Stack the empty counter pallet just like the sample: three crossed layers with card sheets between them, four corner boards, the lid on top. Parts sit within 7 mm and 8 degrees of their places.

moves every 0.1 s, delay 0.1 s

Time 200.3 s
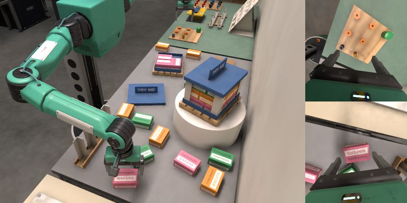C541 R479683358500600499400500499102e397614400 L564662664500600501600500496103e483615711

R499509500
hold
hold
hold
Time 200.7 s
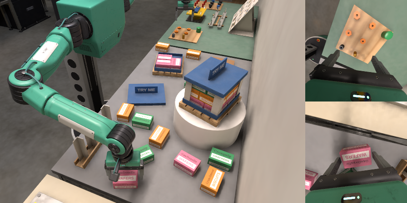C541 R478688358500600499400500499102e397615400 L564662664500600501600500496103e483615711

R499499501500500500477
hold
R500499500
hold
R499496501
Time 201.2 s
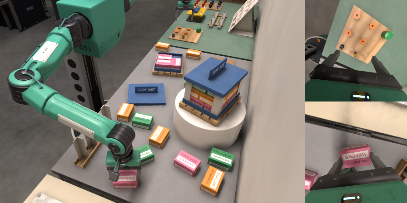C541 R478688358500600499400500499085e397615400 L564662664500600501600500496103e483615711

R499484501500500500492
R500469504
R502459515e494490501
R505457528500501500500e493488502
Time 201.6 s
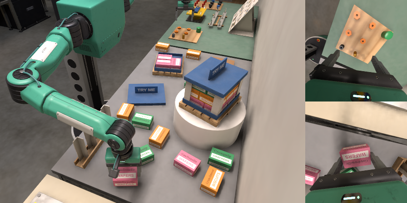C541 R479682358500600499400500499085e396614401 L564662664500600501600500496103e483615711

R508465541
R510475552500501500500
R511486557500502500500
R511493560
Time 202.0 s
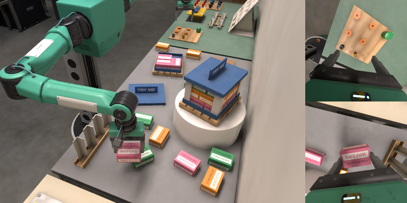C541 R482667375500600498400500501085e393610401 L564662664500600501600500496103e483615711

R511498561501501500500
R512499561501501500500
R512499561501501500500e518495499
R512499561501502500500
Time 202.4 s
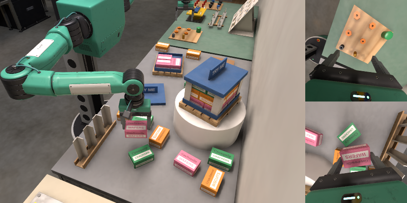C541 R488665401500600498400500503085e395610401 L564662664500600501600500496103e483615711

R512499560
R511500560501501500500
R511499560501501500500
R511499560501501500500e539493503
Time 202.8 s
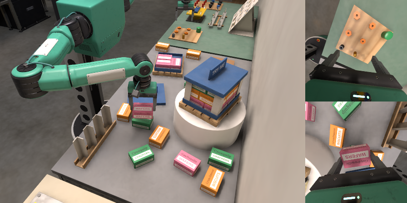C541 R494665427500600498400500505085e405608400 L564662664500600501600500496103e483615711

R511499560501501500500
R511499560500501500500
R511499559500501500500
R512499559501502500500
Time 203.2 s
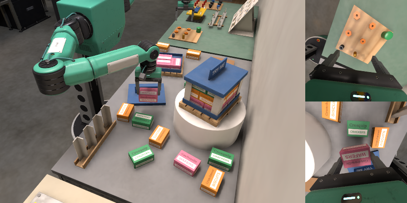C541 R500665453500600498400500507085e423606402 L564662664500600501600500496103e483615711

R512498559e552493517
R511499559501501500500
R510499559
R511499559501501500500
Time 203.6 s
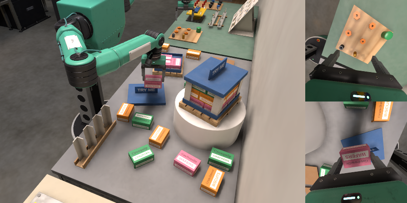C541 R506664479499600498400499509085e447604409 L564662664500600501600500496103e483615711

R511498558
R511498558500502499500e550496538
R511498558e547495541
R511499559501501500500e545497546
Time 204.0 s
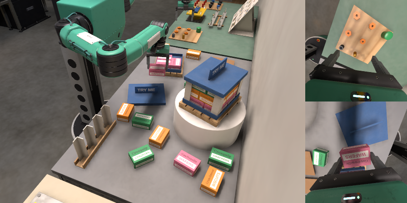C541 R512664506499600498401499511085e470602424 L564662664500600501600500496103e483615711

R511499558501501500500
R512498558
R511498558500501499500
R511499558500502500500
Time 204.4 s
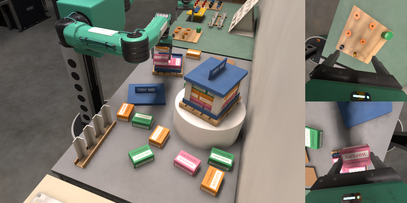C541 R518664532499600498401499513085e488601445 L564663664500600501600500496103e483615711

R511499554
R510499550501501499500
R508500543
R507500536501501499500
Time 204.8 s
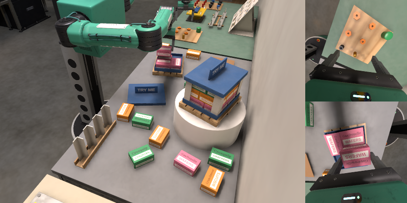C541 R523664556499600498401499515085e500602468 L564663664500600501600500496103e483615711

R505502526
R503504518
R501504510
R500503503500500500500
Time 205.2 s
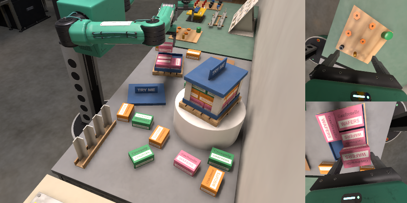C541 R526666569500600499401500516085e503603480 L564663664500600501600500496103e483615711

hold
R499500499
hold
hold
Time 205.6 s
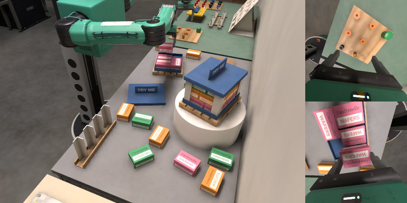C541 R527667570499600499401500516085e504604481 L564662664500600501600500495103e483615711

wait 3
R498499498
hold
R498499499
hold
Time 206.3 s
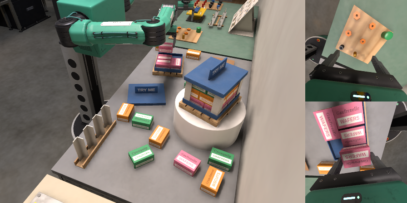C541 R526667570500600499401500516085e504604481 L564662664500600501600500496103e483615711

hold
R499502501
R499505503501501499500
R499506502
R499507500
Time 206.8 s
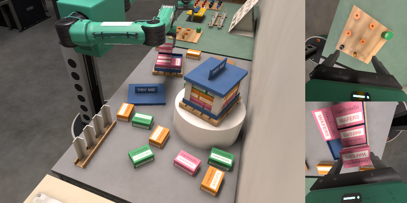C541 R526668571500600499401500517085e504605481 L564662664500600501600500496103e483615711

R498515500
R498523500
R498522498
R498515497
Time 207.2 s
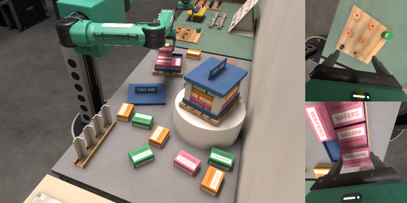C541 R526675571500600499401500517085e504608481 L564662664500600501600500496103e483615711

R498509497
R499505497
hold
hold
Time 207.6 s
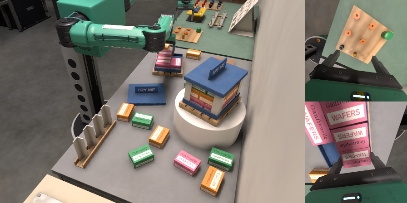C541 R526681570500600499401500517085e504611481 L564662664500600501600500496103e483615711

R499500500500500500522
hold
hold
hold
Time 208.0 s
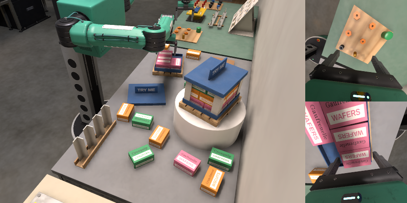C541 R526681570500600499401501517107e504611481 L564663664500600501600500496103e483615711

R498496498
R497486493
R495477486
R489479470500502500500
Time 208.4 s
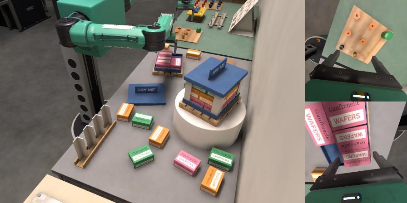C541 R526677568500600499401501517107e504610479 L564663664500600501600500496103e483615711

R483485454500503500500
R481491445500504500500
R480496443500504500500
R480499442500503500500e473496447
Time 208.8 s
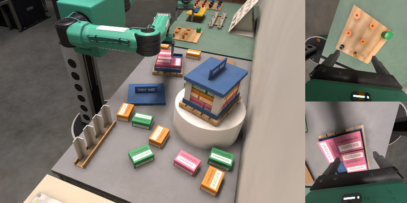C541 R519671548501600500402501521107e498605461 L564662664500600501600500495103e483615711

R480500442499503501500e470495450
R480500443499504501500
R479500442500504500500
R479500441500504500500
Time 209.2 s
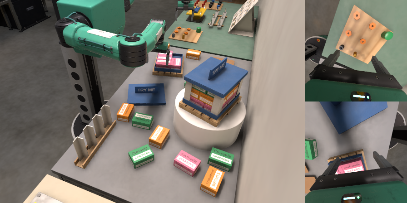C541 R510671523501600500404501527107e484604438 L564663664500600501600500496103e483615711

R480500442499504501500
R481500443499504501500e450499459
R481500443499504500500e446498463
R480500442499503500500e442501466
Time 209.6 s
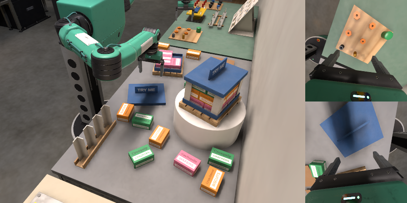C541 R502671498500600500405501532107e463604418 L564662664500600501600500496103e483615711

R480500443500503500500e439503470
R481500442500504500500
R482500442499504500500
R484500442499504500500
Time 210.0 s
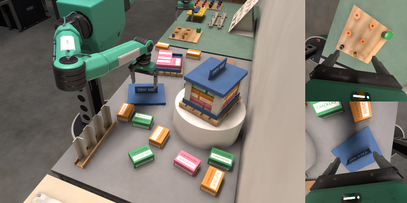C541 R493672473501600500407501537107e435605405 L564662664500600501600500496103e483614711

R487499442499504500500
R490500440499504500500
R493500440499504500500
R497500440500504500500e469501501
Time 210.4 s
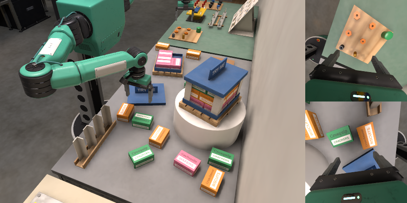C541 R487672447501600499410501543107e409608400 L564662664500600501600500496103e483614711

R503499440500503500500e479499501
R509499441499503500500
R515500443499504500500
R523500446499504500500
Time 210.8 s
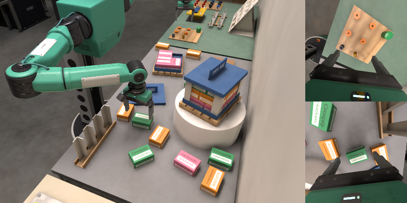C541 R489672420500600500412501547107e398609400 L564662664500600501600500496103e483615711

R530500449499504500500
R538500454499504500500
R545500460499504500500e546496502
R548500464499504499500e551495505 Le501499500
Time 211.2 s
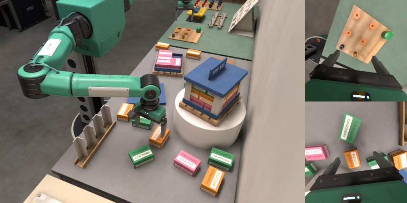C541 R503672398500600500415500553107e408609400 L564662664500600501600500496103e483615711

R549500466499503499500
R547500469499503499500
R545500472499503499500
R538502476500503500500
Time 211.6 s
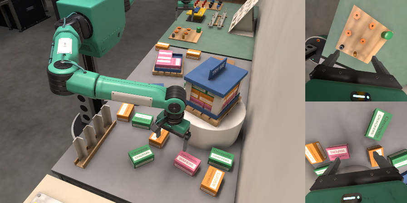C541 R523672383500600499418500557107e430608403 L564662664500600501600500495103e483615711

R532503480500502500500
R524505486499502499500
R517507491
R509506496
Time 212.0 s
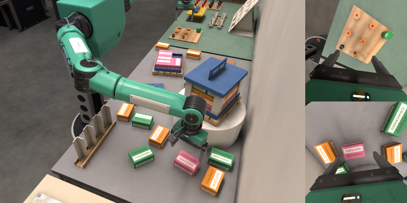C541 R535674374500600500420500560107e448610409 L564662664500600501600500495103e483615711

R503505500
hold
R500500501
hold
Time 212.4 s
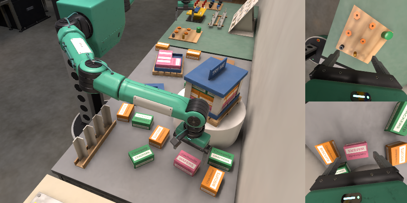C541 R537676373500600499420501560107e451612411 L564662664500600501600500496103e483615711

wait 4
R499499501
hold
hold
hold
R497511500500500500495
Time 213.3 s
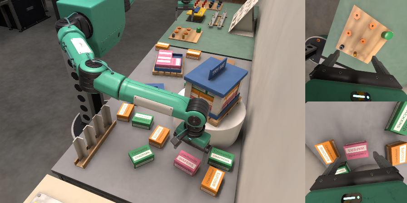C541 R537676374500600499420501560107e451612411 L564662664500600501600500496103e483615711

R496521499
R496522499
R498516500
R499508500
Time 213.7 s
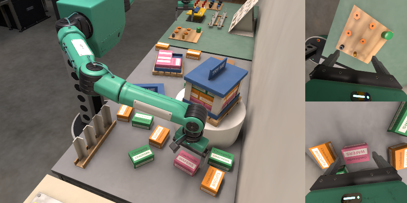C541 R536683373500600499420501560102e451615411 L564662664500600501600500496103e483615711

hold
hold
R498499501500499500477
hold
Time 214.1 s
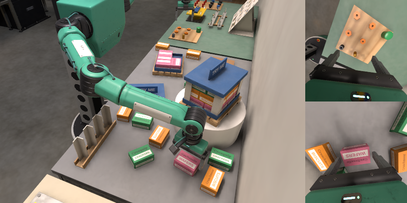C541 R536685373500600499420501560102e452616411 L564662664500600501600500496103e483615711

hold
R499500500
R499497500
R497484501500501500491
R493469504
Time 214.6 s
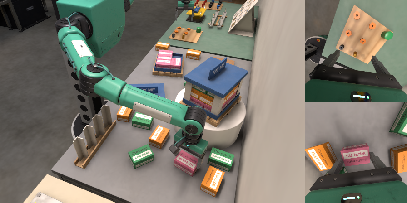C541 R536685374500600499419501559085e451616411 L564662664500600501600500496103e483615711

R480464516500504499500e471478487
R466467527500507500500 Le502500499
R456477535501509500500e449489482
R452486540501509500500e448497485
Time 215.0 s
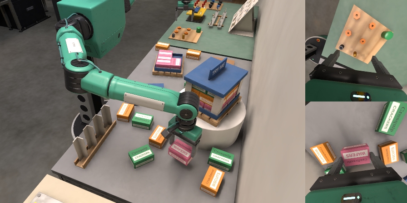C541 R529672380501600498423502564084e438607406 L564663664500600501600500496103e483615711

R450495540501509500500e449500489
R451496542501509501500e453500493
R454497546501509501500e460501496
R459498549501509500500e466503498
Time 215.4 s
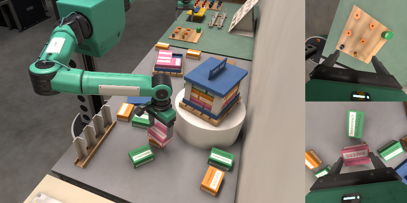C541 R508668398501600498433502574084e415606401 L564662664500600501600500496103e483615711

R467498554501509500500e476502499
R475498558501509501500e491500500
R485498561501509501500e505497500
R493498563501509500500e516497500
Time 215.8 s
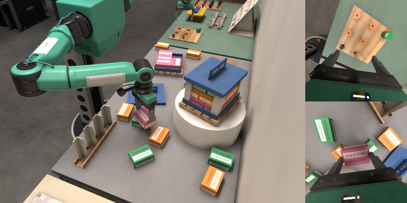C541 R494667421501600498443502582084e404607400 L564662664500600501600500496103e483615711

R500497564501510500500e529495501
R505497563501510500500e540494503
R511497562501509500500e549493506
R515498562501508500500e557491511
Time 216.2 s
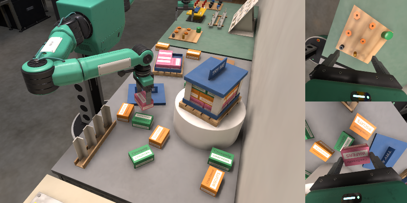C541 R494666448501600498456502590084e415605401 L564662664500600501600500496103e483615711

R518498561501509500500e561491516
R521497559501509500500e562491521
R523496557501509500500
R523497557501509500500
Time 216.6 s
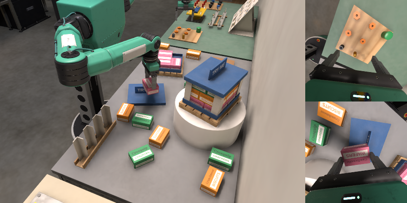C541 R503666475500600499469501595084e441600407 L564662664500600501600500495103e483615711

R524497557501509500500
R524497557500509499500
R524497556500509499500e551495542
R525496556501508500500e547495545
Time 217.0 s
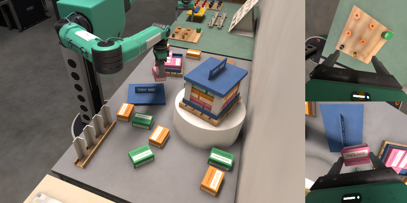C541 R515665500500600499482501598084e467599422 L564663664500600501600500496103e483615711

R525496556501508500500
R524497556500509499500
R524497557500509499500
R525496556501509499500
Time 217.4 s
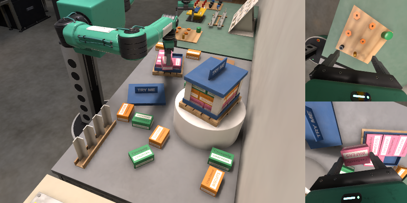C541 R526664526500600499496501600084e486597443 L564663664500600501600500496103e483615711

R524497553501509499500
R522498549500508499500
R519498543500506499500
R516499536501505499500
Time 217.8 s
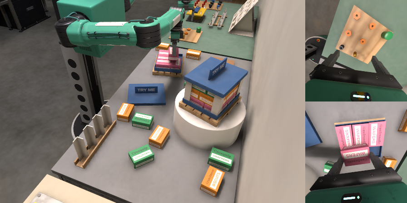C541 R538663550500600498509502600084e499598466 L564663664500600501600500496103e483615711

R512502526501505499500
R509503518500503500500
R504503509500501500500
R500503502
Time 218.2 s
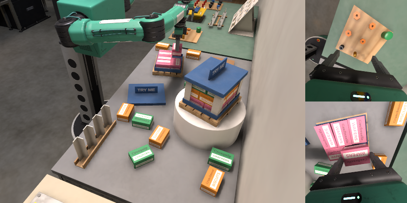C541 R544664562500600499516501599084e503599480 L564662664500600501600500496103e483615711

hold
R499500499
hold
hold
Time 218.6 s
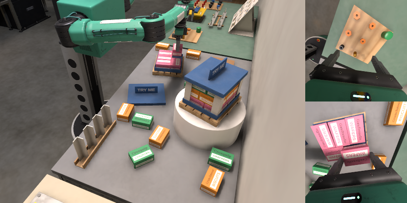C541 R544665563500600499516501599084e503600480 L564662664500600501600500495103e483615711

hold
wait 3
R498498498
hold
hold
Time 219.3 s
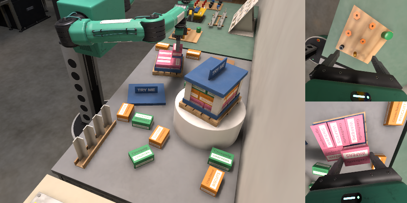C541 R544665563500600499516501599084e503600480 L564663664500600501600500496103e483615711

hold
R500503499500501500500
R500509498
R499515498
